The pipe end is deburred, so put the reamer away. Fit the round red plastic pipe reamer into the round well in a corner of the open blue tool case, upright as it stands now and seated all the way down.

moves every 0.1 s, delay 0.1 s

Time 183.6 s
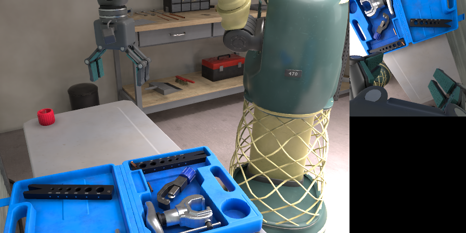C526 R464568433500600500404500529112e519463530

hold
R496501503
R490504509500498500500
R482508517500497500500
R474511524500497500500
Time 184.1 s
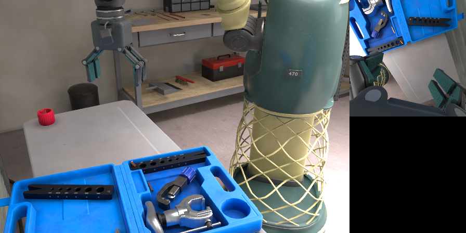C526 R461569436500600500404500528112e518463531

R468513527500496500500
R464515529500495500500
R462516531500496500500
R461516532500496500500
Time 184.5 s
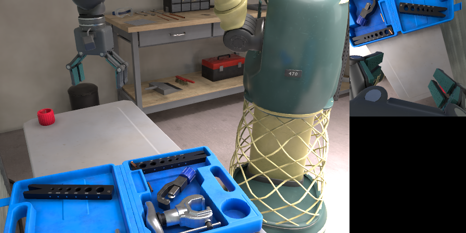C526 R446575447500600500402500522112e508465537

R461516532500496501500
R461516532500495501500
R462516532500495500500
R463515532500496500500
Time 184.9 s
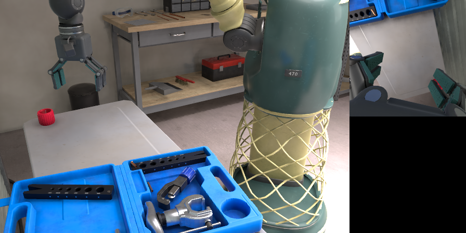C526 R429582461501600500401501515112e496469545

R462516533500496501500
R463515532501496501500
R464516532501496501500
R463517531500496501500
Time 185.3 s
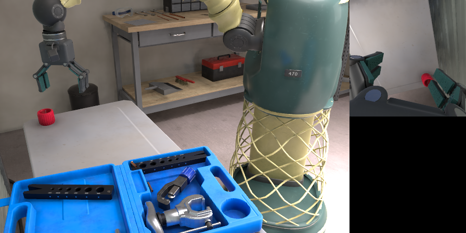C526 R412589474500600500400500509112e485475552

R463520531500496501500
R463522531500496500500
R466522528500495500500
R472519524500495501500
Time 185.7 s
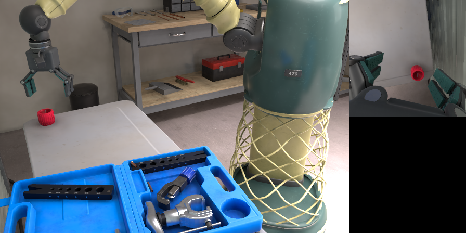C526 R395598487501600500400501502112e474483559

R479515519500496501500
R484512514
R490509508500499501500
R495507505
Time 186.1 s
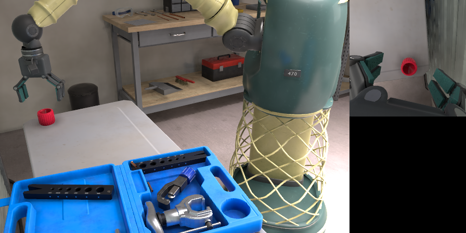C526 R385605495501600500400501497112e467489563

R499503503
R501501501
R501499500
hold
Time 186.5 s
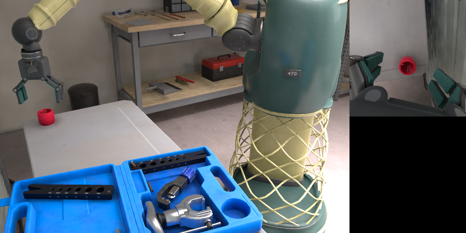C526 R384607496500600500400500497112e466490564

hold
hold
hold
hold
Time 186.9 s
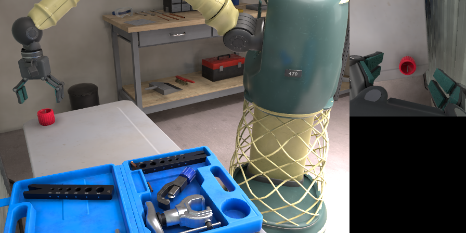C526 R384607496500600500400500497112e465491564

hold
hold
hold
hold
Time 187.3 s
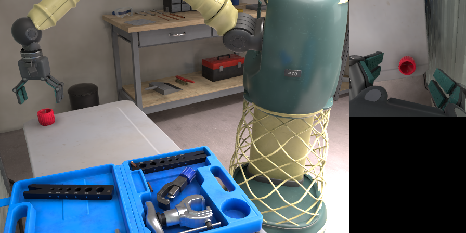C526 R384607496500600500400500497112e465491564

hold
hold
R500505503500500500460e497503503
R501510506e495505504
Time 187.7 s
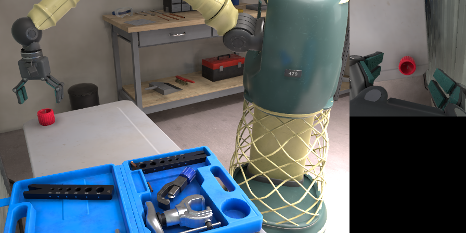C526 R384607496500600500400500497112e465491564

R500515508501500500500e494507503
R499517507e494508501
R499516504e495507500
R500511502e496505499
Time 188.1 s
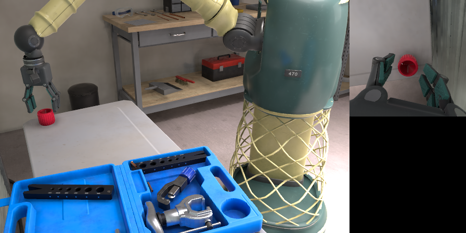C526 R384614499500600501400500497072e463494565

R501506500e498503499
R501503500e499502499
Re499501499
hold
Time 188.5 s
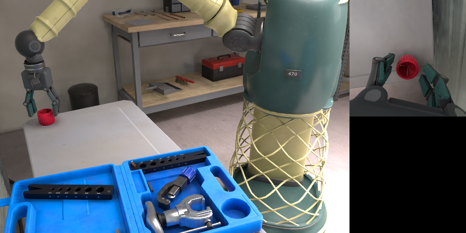C526 R383617499500600501400500497072e462495564

R501499500500500500460
R501499500500500500460
R501499500500500500460
R500500500500500500460
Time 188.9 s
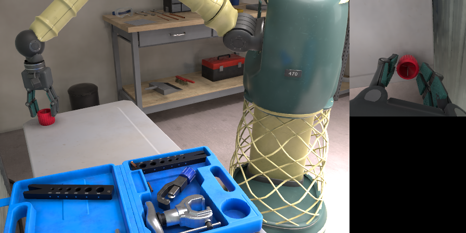C526 R384617499500600501400500497051e462495564

R500501500500500500490
R501500500500500500490
R501499500500500500490
R501495500
R501488500
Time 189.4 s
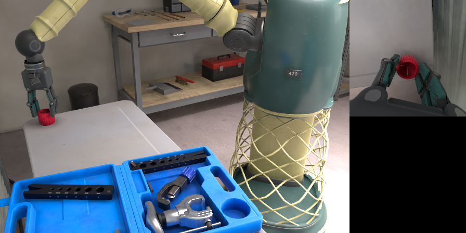C526 R383617499500600501400500497051e462495564

R501479499
R502473499
R502473499
R502477499
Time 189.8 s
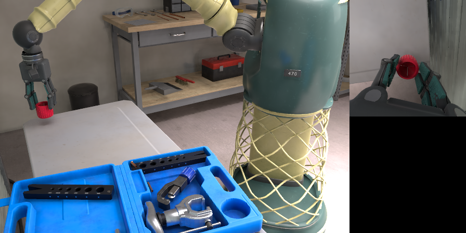C526 R383608499500600500400500497051e464492566

R501484499
R500490499
R500496500
hold
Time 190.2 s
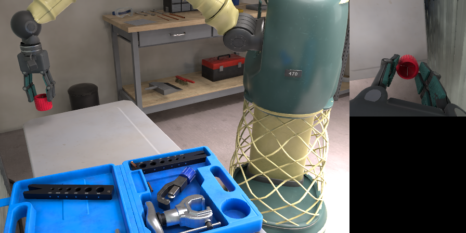C526 R384602498500600501400500497051e466489566

hold
hold
hold
hold
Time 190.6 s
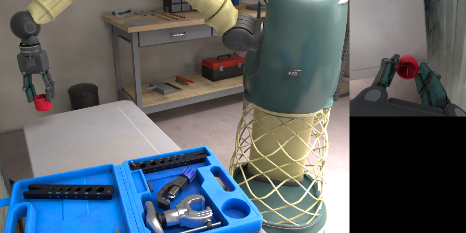C526 R383603499500600501400500497051e466489567

R502497500
R502497500
R502498500
hold
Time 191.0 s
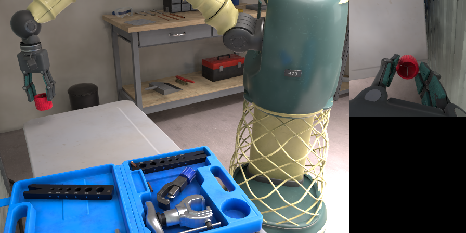C526 R384602499500600501400500497051e466489567

hold
R506495495
R514489488
R524484481
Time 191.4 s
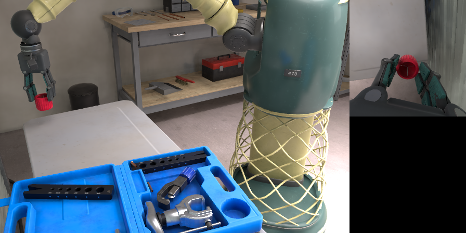C526 R385601497500600500400500497051e467489566

R532484475
R538484470
R542488467
R542492465
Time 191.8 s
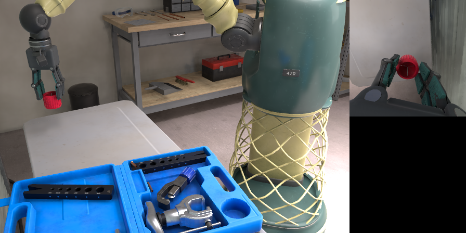C526 R398596487500600501400500497051e475481561

R541497465
R540500465
R538502466
R537502467e514494483
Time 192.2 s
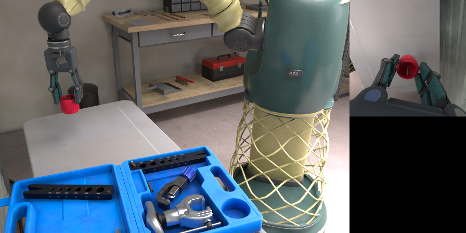C526 R418594472499600501400499497051e483476552

R542500467
R543498467
R541499467
R539500466
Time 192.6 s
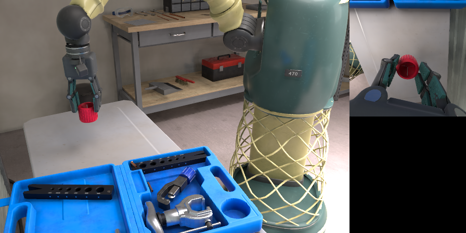C526 R435594458500600501400500497051e491473543

R539499466
R539497465
R540497464
R540500465
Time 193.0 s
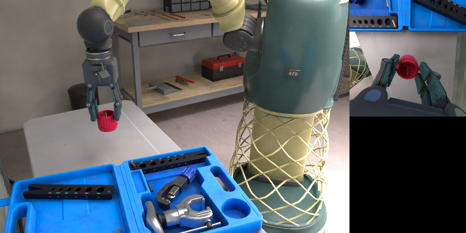C526 R453594443500600501400500497051e500471533

R541501465
R541500466
R541499466
R540497465
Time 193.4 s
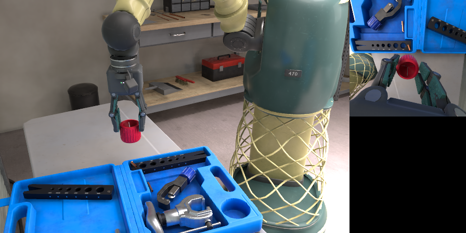C526 R471594429500600501400500497051e510472522

R541497465
R542498466499500501500
R543499468498500503500
R543500468497500505500
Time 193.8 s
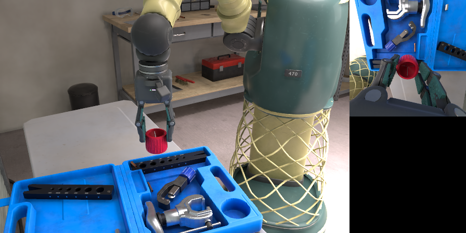C526 R489594414499600501400499497051e521473512

R543500467497500506500
R544500467497499507500
R544500467498499507500
R544501467498500507500
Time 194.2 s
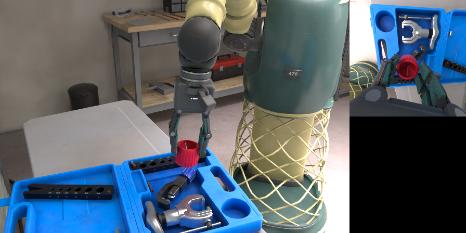C526 R508594401489599496401489496051e538474503

R543504466497500507500
R539509471497500507500
R534512477497500506500
R525513485498500504500
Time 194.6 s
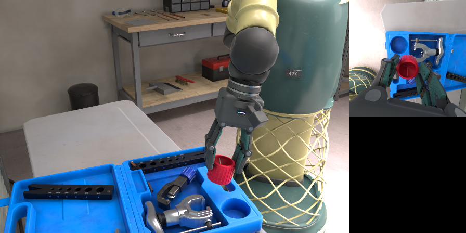C526 R526597388479598493402479497051e558479494

R516512489498500503500
R509509493
R505507496
R502503498
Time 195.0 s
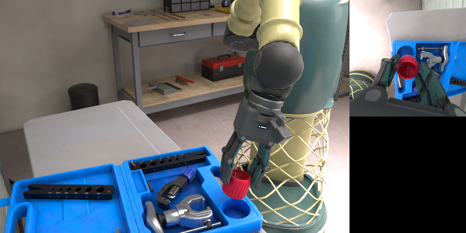C526 R533602383476597491403475498051e567483490

hold
R500500500
hold
hold
hold
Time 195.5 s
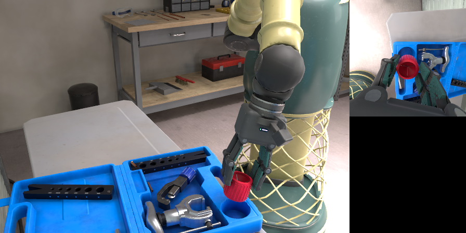C526 R533602383476597491403475498051e567484489

hold
R501499500
R500500500
R499500501
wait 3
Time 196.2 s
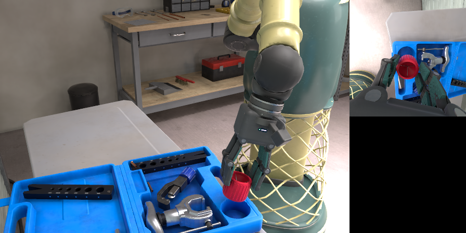C526 R532603383476597491403476498051e567484489

R501500499
R500501498501500500500
R500502496502500500500
R500502495503500500500
R500502495503501501500
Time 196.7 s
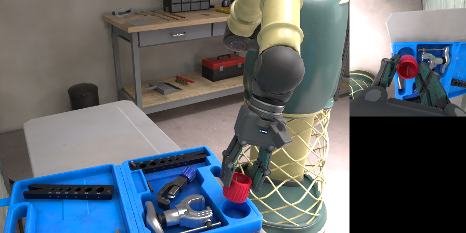C526 R533603382476597492403476497051e567485488

R499503495502501501500
R499502495502500500500
R499503496502500500500
R500504496
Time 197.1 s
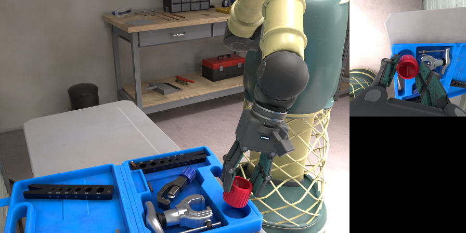C526 R532604380475597496403475497051e567488485

R501504497
R500504498
R499504500
R499503500
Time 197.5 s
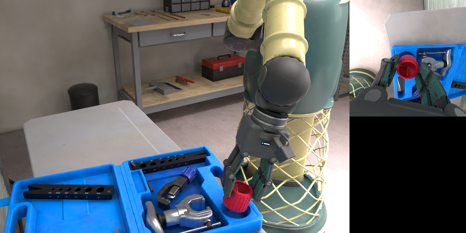C526 R532606379475597497403475497051e567491483

R500502501
R502502501
R504501501
R504501501e497499501
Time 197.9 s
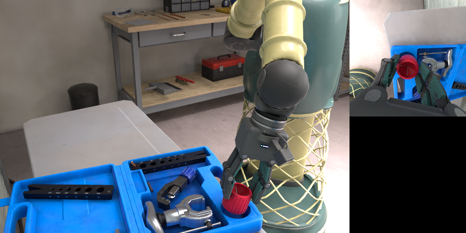C526 R532607379475597497403475497051e567491483

R504501502e492499501
R502502502501501498500e486500501
R501502502502501496500e481501500
R499503501503500494500
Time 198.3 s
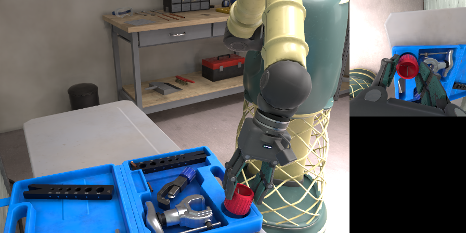C526 R533608379475597497403475498051e564491483

R498503501503500491500
R498503500504500490500
R497502500504500490500
R497503500503500491500
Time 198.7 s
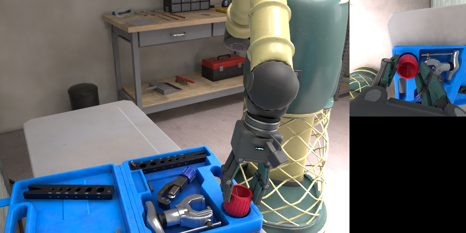C526 R532609379485599501401485497050e554492482

R498503500502500492500
R498504500502500494500
R498504499502500495500
R498505500501500496500
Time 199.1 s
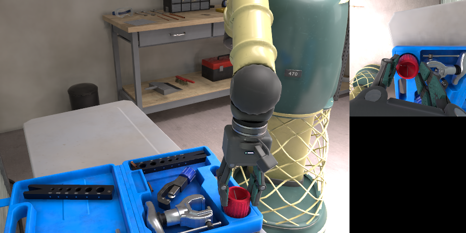C526 R531610378496600504400496496050e545496481

R499505500
R500505500
R501505500
R500505500
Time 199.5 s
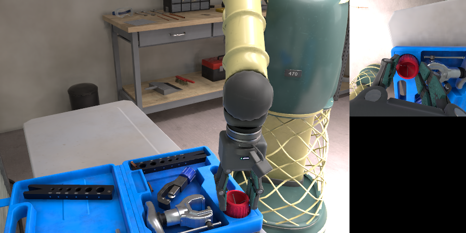C526 R530612378500600505400500496050e542498480

R499505501
R500505501
R499504501
R499504500
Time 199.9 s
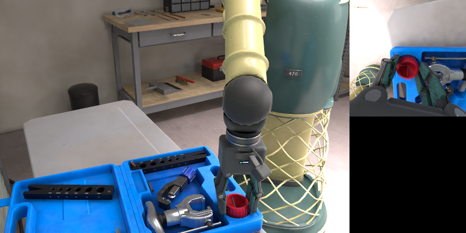C526 R530615378500600505400500496050e541499480

R499503500
hold
hold
R500500500500500500500
hold
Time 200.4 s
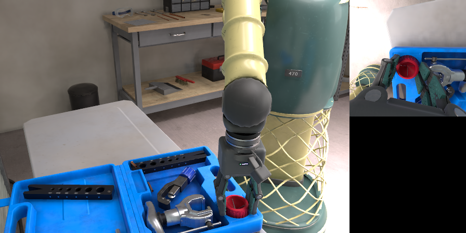C526 R530615378500600505400500496050e541499480

hold
hold
R500500500500500500519
hold
hold
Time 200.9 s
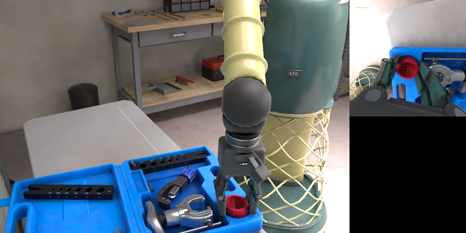C526 R530615378500600505400501496050e541499480

hold
R501497500501500501540
R501490500501500501540
R501480500500500500531
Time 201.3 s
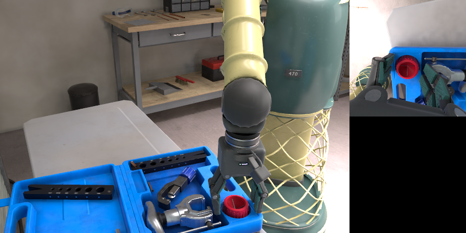C526 R530615378500600505400500496081e541499480

R500467501500500500500
R499461502
R500461500
R501468500
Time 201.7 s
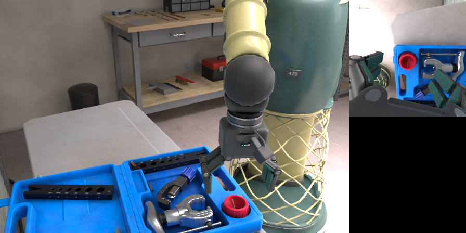C526 R530603378499600506400500496112e542494483

R501479500
R501488500
R501495499
hold
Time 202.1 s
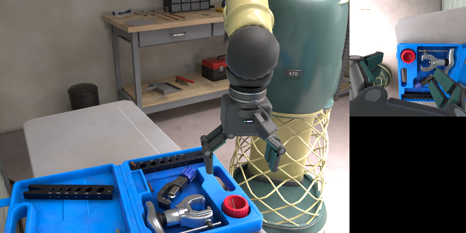C526 R530593378500600506400500496112e543490486

R500500500
hold
hold
hold
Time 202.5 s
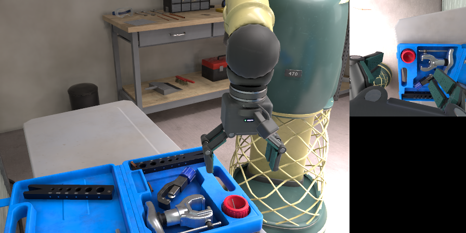C526 R530592378500600506400500496112e543490486

hold
hold
hold
hold
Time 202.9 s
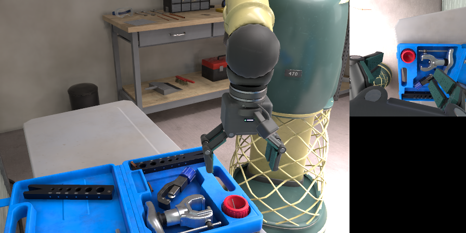C526 R530592378500600506400500496112e543490486

done
